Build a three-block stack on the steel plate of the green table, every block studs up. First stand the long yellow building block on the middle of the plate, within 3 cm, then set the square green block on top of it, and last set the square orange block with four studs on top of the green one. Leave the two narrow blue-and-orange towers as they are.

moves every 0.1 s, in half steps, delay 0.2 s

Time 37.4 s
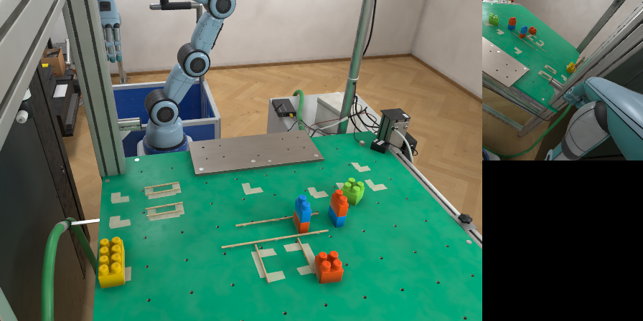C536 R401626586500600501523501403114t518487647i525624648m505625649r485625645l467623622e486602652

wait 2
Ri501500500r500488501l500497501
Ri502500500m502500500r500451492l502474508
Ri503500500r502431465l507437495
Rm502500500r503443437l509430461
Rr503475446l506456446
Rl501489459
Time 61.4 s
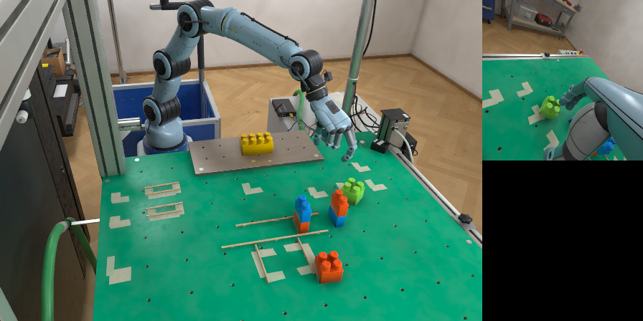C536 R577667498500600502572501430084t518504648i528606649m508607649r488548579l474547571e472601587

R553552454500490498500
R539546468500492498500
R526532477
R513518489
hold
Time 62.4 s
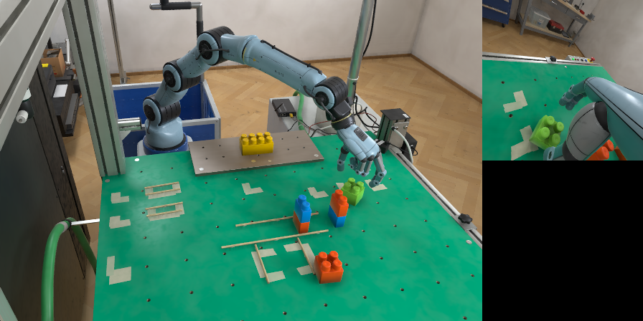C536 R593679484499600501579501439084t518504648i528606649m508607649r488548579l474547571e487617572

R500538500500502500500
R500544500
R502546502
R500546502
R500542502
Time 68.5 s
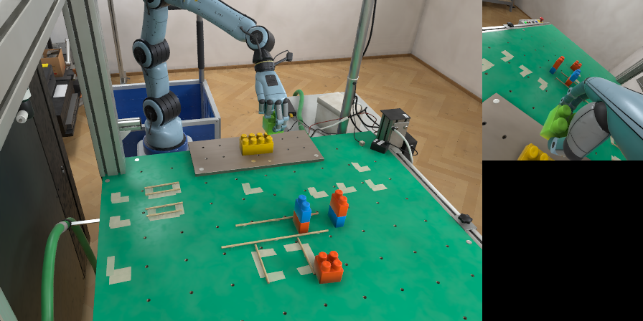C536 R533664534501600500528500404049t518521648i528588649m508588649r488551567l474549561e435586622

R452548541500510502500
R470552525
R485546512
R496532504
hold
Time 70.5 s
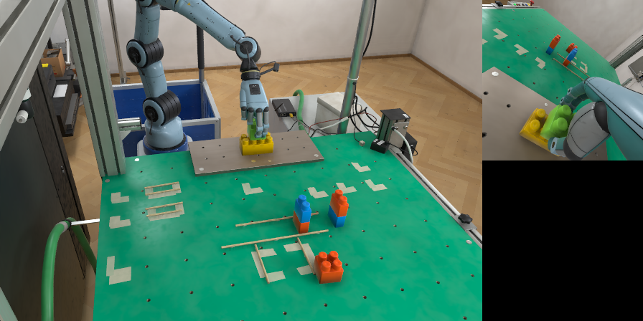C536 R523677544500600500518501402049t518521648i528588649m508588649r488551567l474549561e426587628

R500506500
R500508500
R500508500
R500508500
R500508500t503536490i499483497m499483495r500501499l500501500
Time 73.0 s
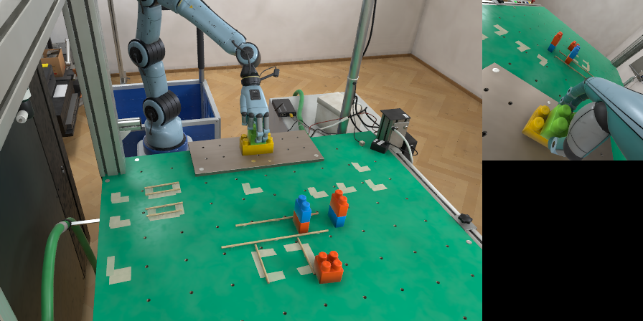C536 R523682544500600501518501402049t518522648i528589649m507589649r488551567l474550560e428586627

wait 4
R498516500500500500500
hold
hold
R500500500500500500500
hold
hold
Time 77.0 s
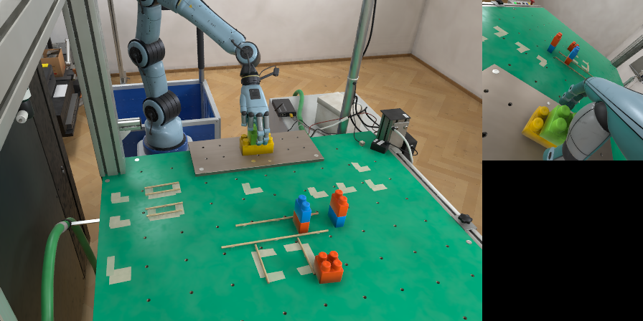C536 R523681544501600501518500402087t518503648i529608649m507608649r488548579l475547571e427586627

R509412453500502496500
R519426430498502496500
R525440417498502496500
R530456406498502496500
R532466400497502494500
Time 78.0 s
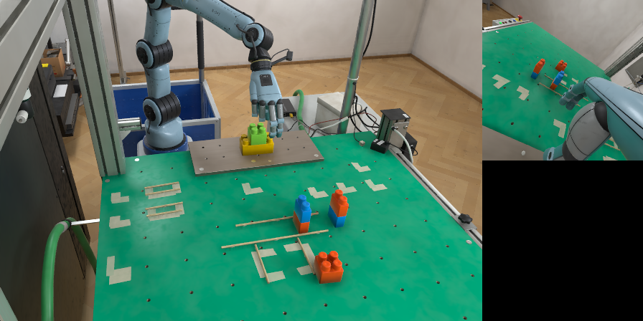C536 R531657515506600499516498401087t518503648i529608649m507608649r488548579l475547571e439586616

R531500394
R531500394495502494500
R531500394495504492500
R531500394495504492500
R533500394493502493500
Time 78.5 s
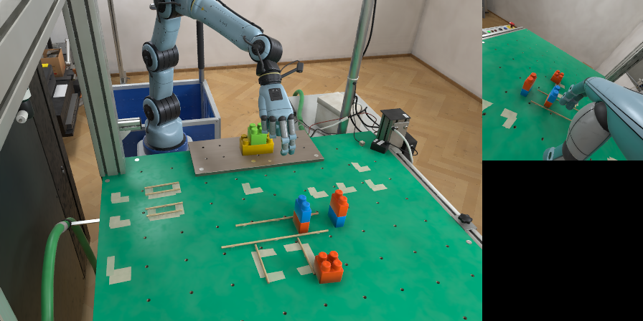C536 R538657492510599496514495401087t518503648i529608649m507608649r488548579l475547571e450590602

R533500394495502492500
R533500396495502492500
R531504394495502492500
R533508396493502493500
R531510394
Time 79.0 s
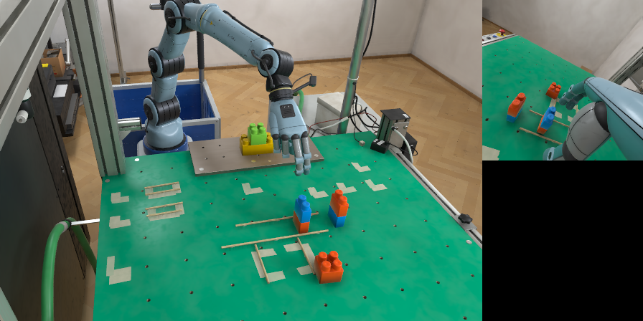C536 R545657468515599494512492401087t518503648i529608649m507608649r488548579l475547571e461598585

R531512394495502494500
R531520394495502494500
R531528394495502494500
R527536399497502494500
R526544403497502494500
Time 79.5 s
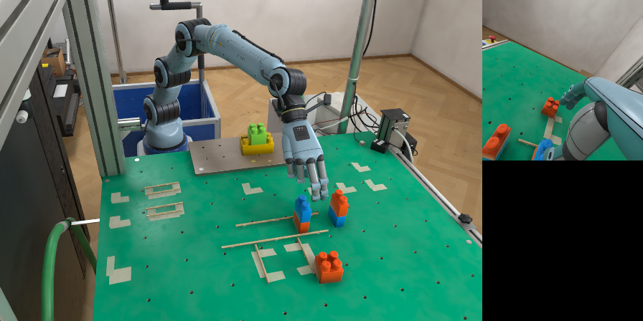C536 R553659445518598491511489401087t518503648i529608649m507608649r488548579l475547571e471611567

R525552409497502494500
R523562415
R520572427
R514576438
R507568455
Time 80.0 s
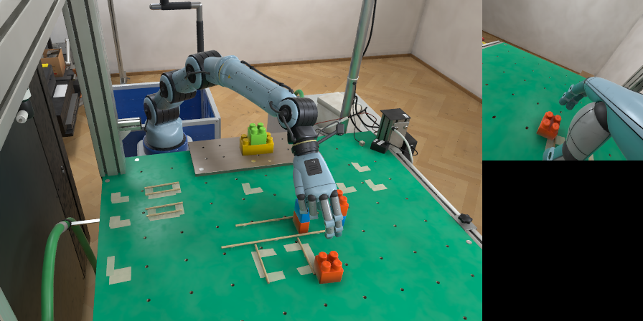C536 R559669424521597490509488401087t518503648i529608649m507608649r488548579l475547571e479631548

R503552470
R503530486
R501514494
hold
hold
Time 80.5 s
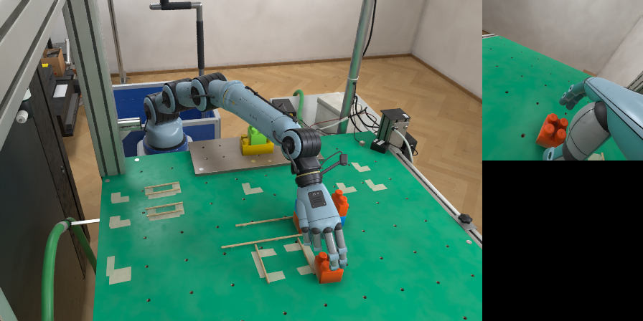C536 R561682414522597490509487401087t518503648i529608649m507608649r488548579l475547571e483643540

hold
R500504496
R499512492
R501520488500498500500
R503526488500496500500
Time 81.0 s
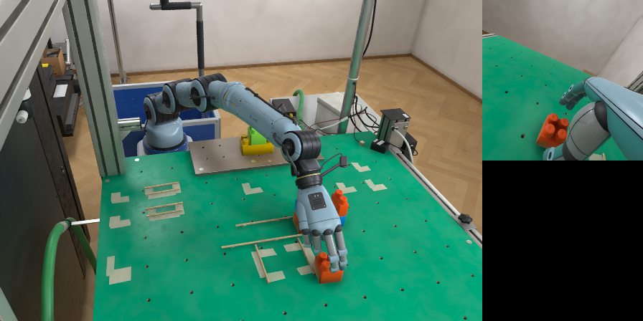C536 R561683413522597489509487401087t518503648i529608649m507608649r488548579l475547571e483644540

R503534490
R501538492500496500500
R502540498
R502538500
R502532502
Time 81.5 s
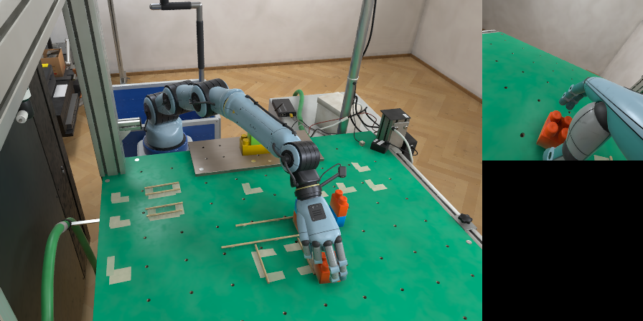C536 R561690411522597490511487401087t518503648i529608649m507608649r488548579l475547571e483647538

R500524500
hold
hold
hold
hold
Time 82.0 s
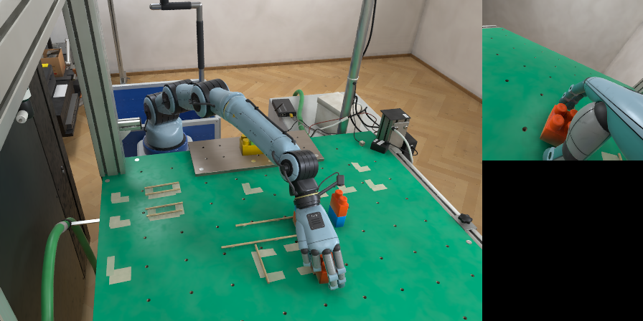C536 R561696411522597490512487402087t518503648i529608649m507608649r488548579l475547571e483647538

Rt500505500i500497500m500496500
Rt500506500i500495500m500495500
Rt500506500m500495500
Rt500506500i500495500m500495500
Rt500505500i500495500m500495500
Rt500505500i500495500m500495500
Rt500505500i500495500m500495500
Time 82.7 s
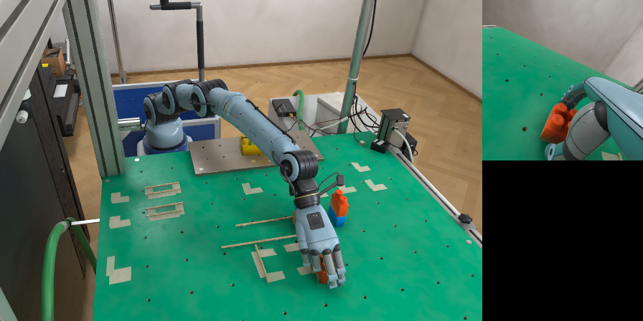C536 R561696411522597490512487402072t518511648i529601649m507601649r488548579l475547571e483647538

Ri500495500m500495500
Rt499504500i500495500m500495500
Rt499504500i500495500m500495500
Rt500504500i500495500m500495500
Rt500504500i500495500m500495500
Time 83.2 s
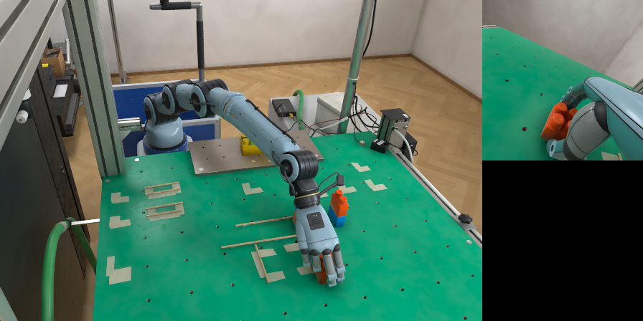C536 R561696411522597490512487402057t518518648i529593649m507593649r488548579l475547571e483647538

Rt501500500i500499500m500499500
Rt501510499i499496499m500496499r500500498l500500499
Rt501521496i499491498m500492497r500500496l500500497
Rt502528494i498487497m500488496
Rr500500496l501501497
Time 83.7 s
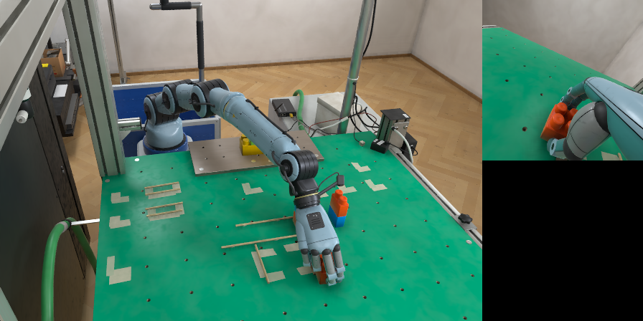C536 R561696411522597490512487402052t518520648i528590649m507590649r488548577l475547570e483647538

Rt502527495i499486498m500487497r500500497l501501497
Rt502527494r500500497l501501497
Rr500501497l500501497
hold
Rm499487496r500501497l500501497
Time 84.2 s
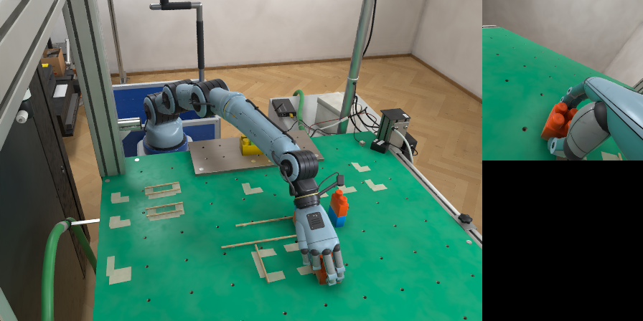C536 R561696411522597490512487402050t518521648i529589649m508589649r488548572l475548565e483647538

R498492502
R498476504r500501497l500501498
R497454506
R495432511
R494418517r499502499
R491408525
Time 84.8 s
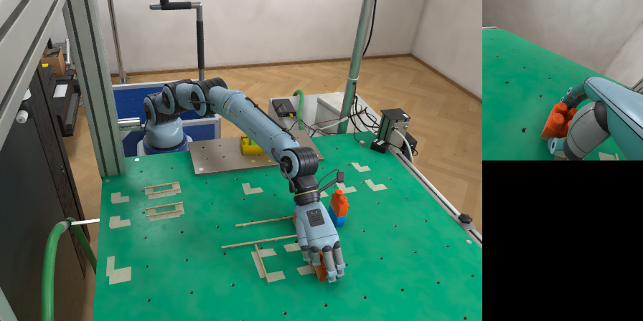C536 R561692412522597490512487402050t518521648i529589649m508589649r488549567l474550561e483646538

R489408531
R492408537
R493414549500500500500
R490420561
R484428574
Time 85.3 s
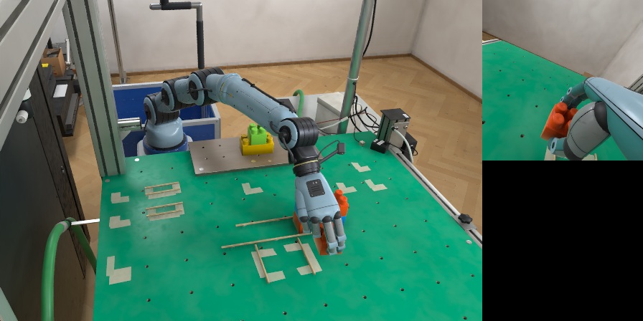C536 R559673417522597490512487402050t518521648i529589649m508589649r488551567l474550561e481638542

R479440583
R475454589
R469462592
R468470594500498500500
R468476594
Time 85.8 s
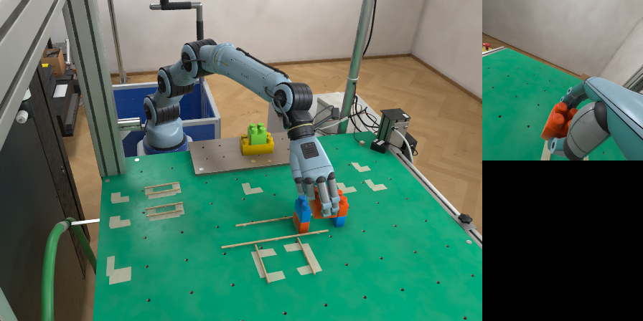C536 R556659433522597489511486402050t518521648i529589649m508589649r488551567l474550561e474619557

R470482596
R474486593502498502500
R476490595
R476492599
R473494601
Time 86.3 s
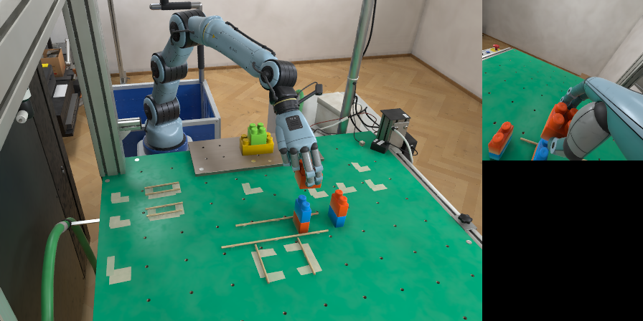C536 R549653454523597489512486402050t518521648i529589649m508589649r488551567l474550561e464603576

R473496603502498500500
R472500599
R472502599
R472502599500498502500
R472502599
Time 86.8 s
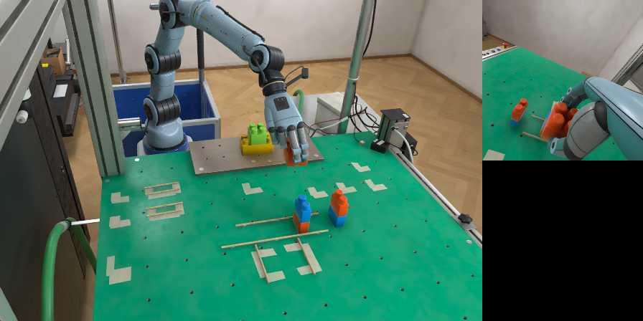C536 R543652476523597489513486402050t518521648i529589649m508589649r488551567l474550561e453594594

R472502599502498502500
R470500600e447474570
R468498598502496500500
R468498598
R468498598
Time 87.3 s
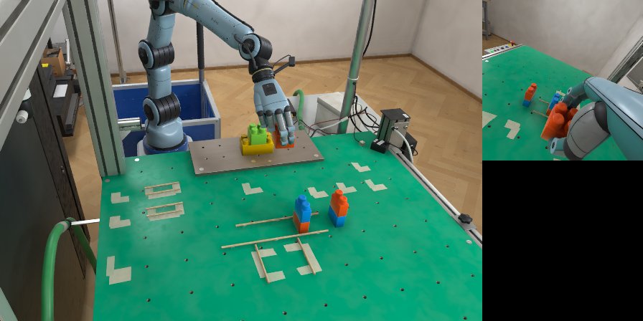C536 R537653498523597489514486402050t518521648i529589649m508589649r488551567l474550561e442588611

R470496600502498502500
R470498598
R470504596
R468510594
R470516596
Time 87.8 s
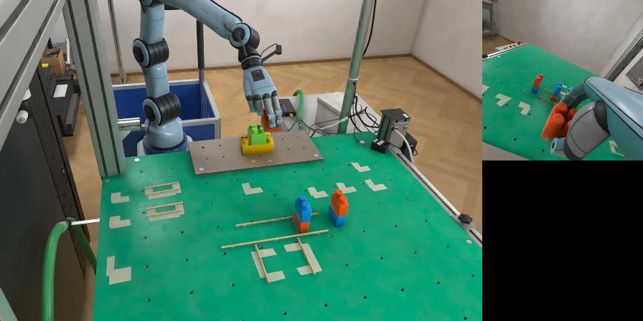C536 R530653520523597490516486402050t518521648i529589649m508589649r488551567l474550561e428585626

R473524589
R478538575
R483548552
R491550531
R496540515
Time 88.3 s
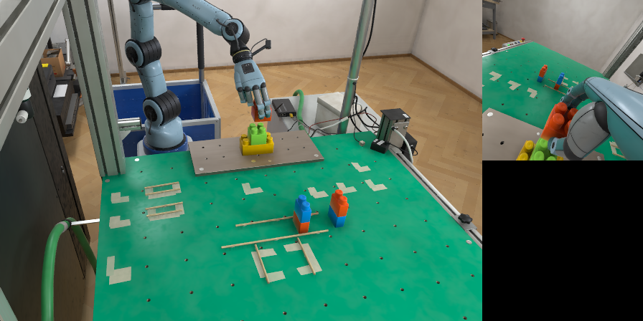C536 R524657539523597490516486402050t518521648i529589649m508589649r488551567l474550561e415586636

R499522506
hold
hold
hold
R500504500
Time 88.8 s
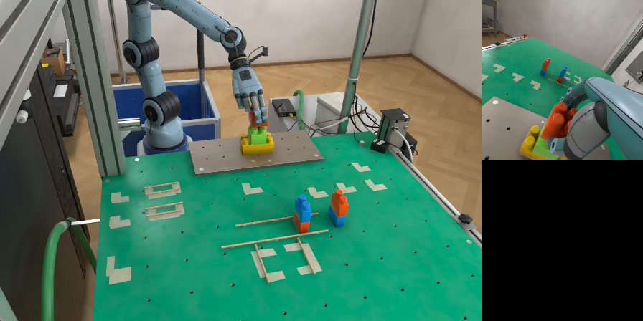C536 R522664544523597491516487402050t518521648i529589649m508589649r488551567l474550561e413587636

R500508502502498500500
R500510502
R498510502
R498506502502500500500
hold
hold
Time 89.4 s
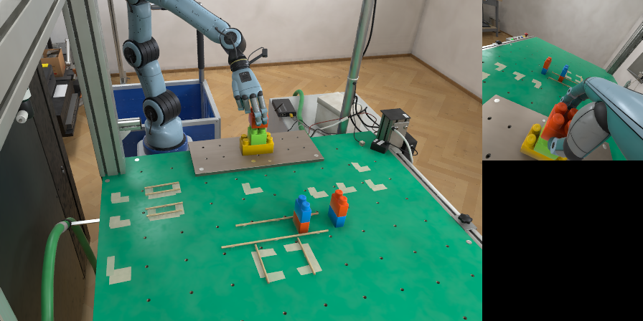C536 R522666544523597492517488402050t518521648i529589649m508589649r488551567l474550561e414587636

R500500500
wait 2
R498500498
R496502498
R496504498
R498506500t501527494m499487497
R500508500
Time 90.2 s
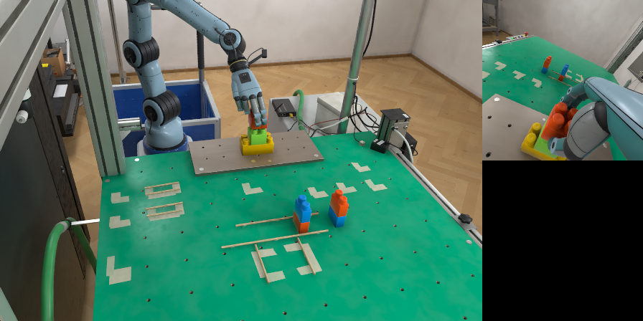C536 R522666544523597492517488402050t518521648i529589649m508589649r488551567l474550561e414587636

R500510502
R500510502
R500510500
R500510498
R500510498
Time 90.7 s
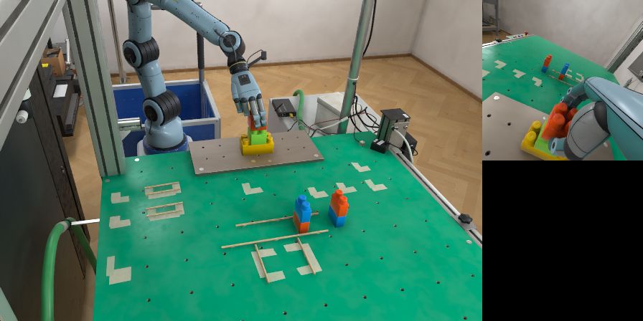C536 R522668544523597492517488402050t517521648i529589649m507589649r488551567l474550561e414587636

R498508500
R498508500
R498508500
R500508500
R500506500
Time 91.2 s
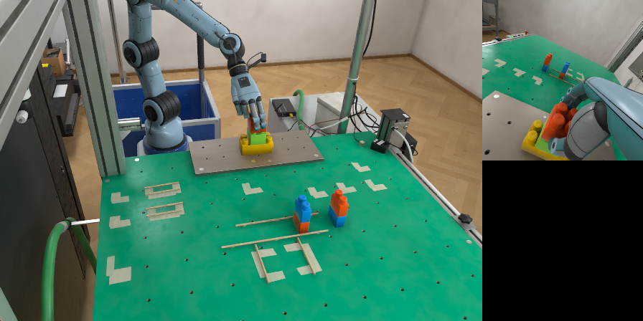C536 R522670544523597492517488402050t517521648i529589649m507589649r488551567l474550561e414587636

R500506500
R500508500
R500510502
R500510502
R500512500
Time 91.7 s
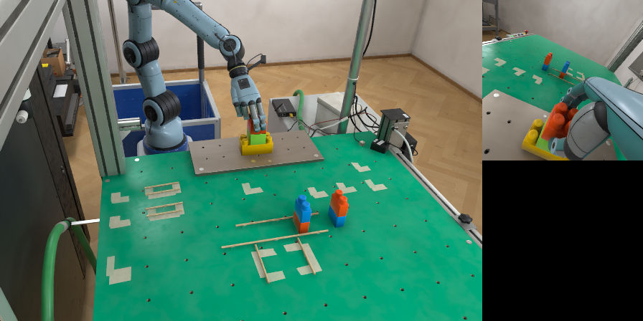C536 R522672544523597492517488402050t517521648i529589649m507589649r488551567l474550561e415588636

hold
R500500500
hold
hold
hold
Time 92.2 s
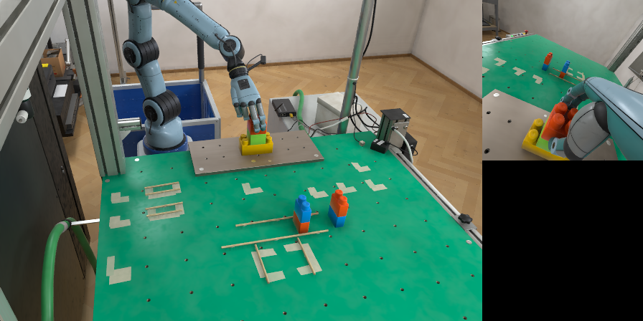C536 R522672544523597492517488402050t517521648i529589649m507589649r488551567l474550561e415588636

hold
hold
hold
R500504500
R500508500
R500510500
R500512500
hold
R500514500
hold
hold
R500500500500500500500
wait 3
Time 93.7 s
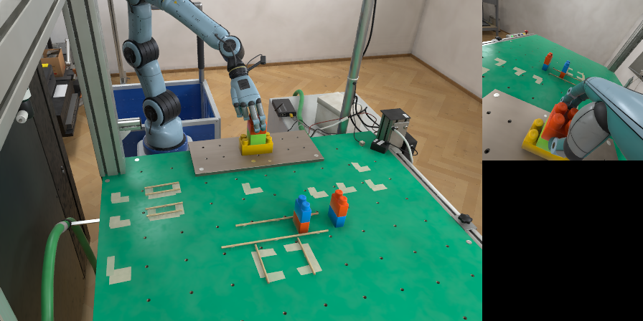C536 R522672544523597492517488402050t517521648i529589649m507589649r488551567l474550561e415588636

R500500500
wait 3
Rt503523495i499488498m500489497
Rt501510499i499495499m500495499
Rt500499500i500501500m499500500
Rm500501500
Ri500501500m500501500
Rt500500499i500501500m500501500
Rt500498500i500502500m500502500
Rt500494500i500506500m500506500r500499502l500499502
Rt500492501i500508500m500508500r500498505l501498504
Rt501491500i500510500m500510500r500499504l501497507
Rt501491500i500510500m500510500r500499507l500499504
Rt501493500i500508500m500508500l500500503
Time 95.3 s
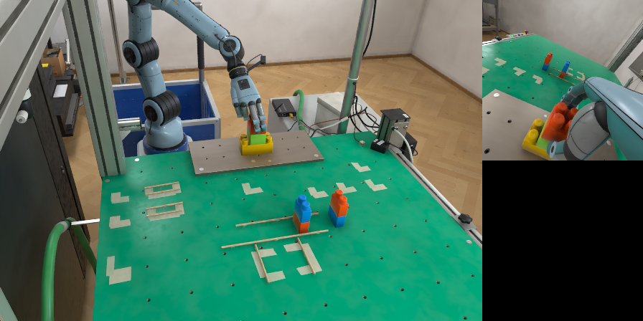C536 R522672544523597492517488402065t517514648i528597649m507597649r488550569l474549563e415588636

Rr500499506l500500502
Rt500498500r500500502
Rr500500502l501500502
hold
Rl501500501
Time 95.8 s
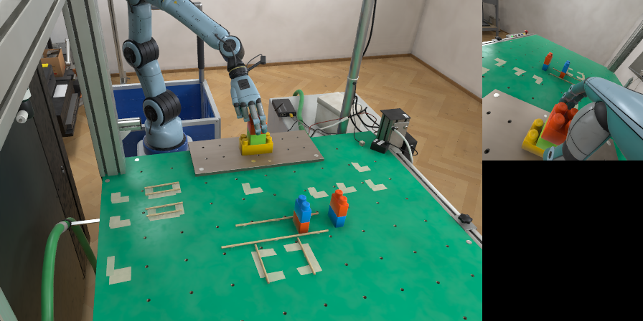C536 R522672544523597492517488402086t518504648i529608649m507608649r488548578l474547570e415588636

Rl500499501
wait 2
R500494500t500498500i500503500m500503500
R502488500t500494500i500506500m500506500l501500500
R502470500t500491500i500509500m500509500
R500452500t500490500i500510500m500510500
R498434500t500490499i499506500m500511499
R496426498t500493499i499504500m500507500
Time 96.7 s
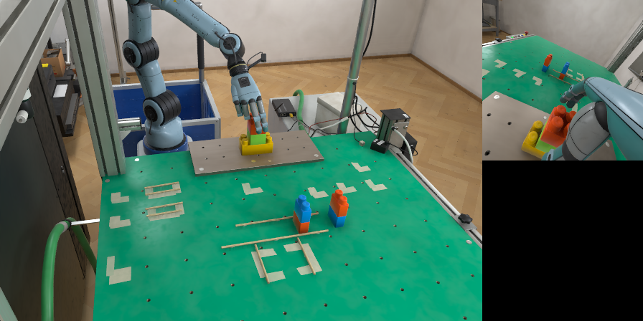C536 R522669544523597492517488402102t518496648i529616649m507616650r488548578l475546571e414588636

R492424501500500502500i500504499
R486424503
R477430506
R463438508
R451446511
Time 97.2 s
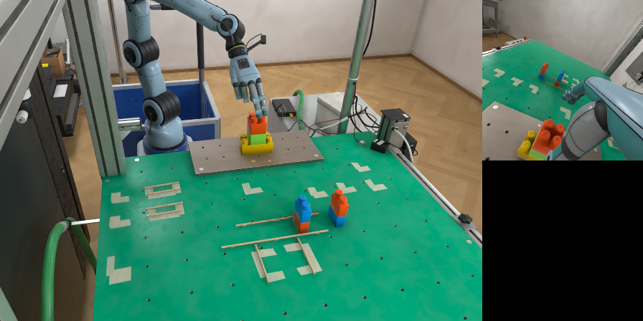C536 R520653544523597492517488402114t518487647i528624648m507624649r488548578l475546571e411587639

R443452514
R438460519
R436468521
R436474521
R440480518
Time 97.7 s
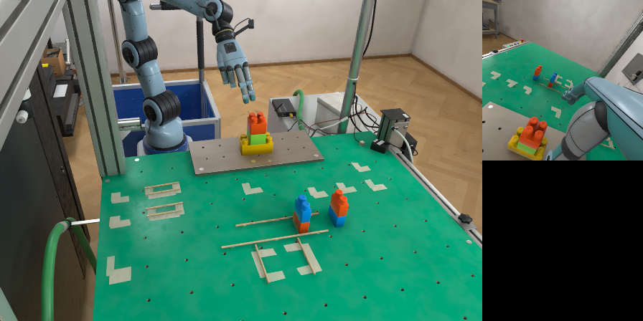C536 R509642547523597492517488402114t518487647i528625648m507624649r488548578l475546571e402589646

R449484513
R461488510
R477494506
hold
hold
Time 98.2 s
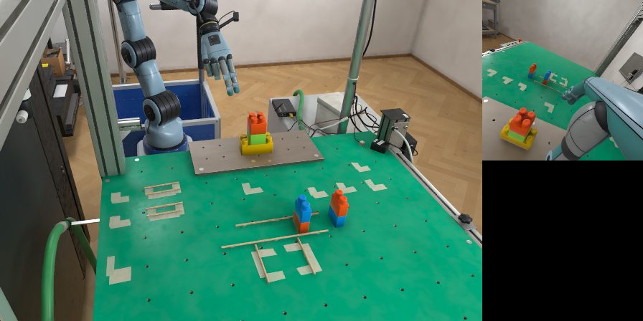C536 R497638550523597492517488402114t518487647i528625648m507624649r488548578l475546571e395592656

hold
hold
hold
hold
hold
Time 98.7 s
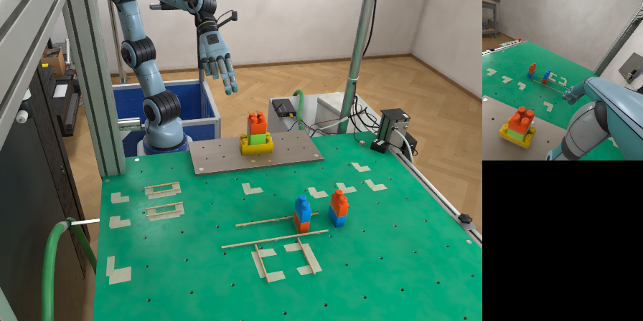C536 R497638550523597492517488402114t518487647i528625648m507624649r488548578l475546571e394592657

hold
hold
hold
hold
hold
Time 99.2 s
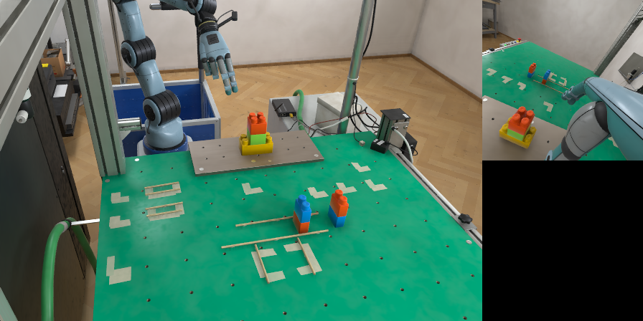C536 R497638550523597492517488402114t518487647i528625648m507624649r488548578l475546571e394592657

done
